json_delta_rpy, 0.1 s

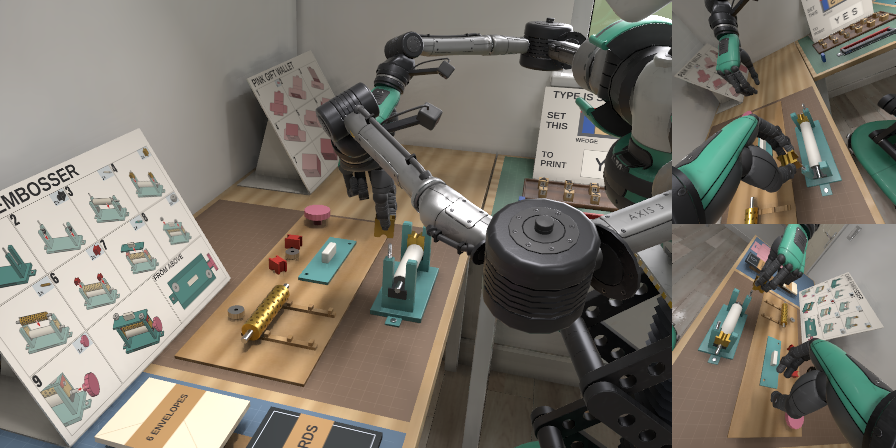R 490 -255 911, 0 0 -100, 50 87 0, 27, tips 15 26 124, 23 68 125, 7 68 125, -10 40 66, -22 39 59. L 468 -10 907, -19 0 -98, 0 100 0, 13, tips 15 -31 124, 25 -59 125, 7 -60 125, -11 -42 56, -22 -42 51. Base. Camera 459 859 1295, 9 -90 -42, -99 -10 1

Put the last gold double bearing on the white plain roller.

{"right": {"grip": 0.29}, "left": {"position": {"x": -7.4, "y": 1.5, "z": -2.6}, "rotation": {"roll": -0.1, "pitch": -0.5, "yaw": -3.2}, "grip": 0.01}}
